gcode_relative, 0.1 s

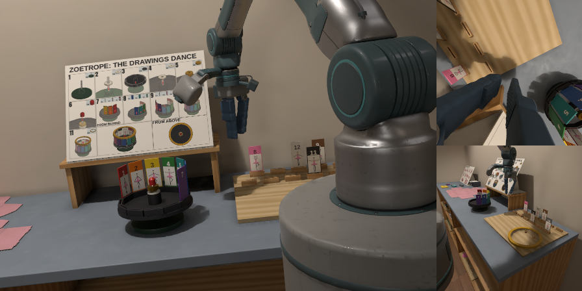R 624 228 923, -1 0 -100, -73 68 1, 15. Base. Camera -696 223 1213, 97 4 -23, 1 -99 -11

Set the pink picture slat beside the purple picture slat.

G91 G1 X25.2 Y-12.2 Z-8.0 A0.0 B0.0 C8.1 S15.0
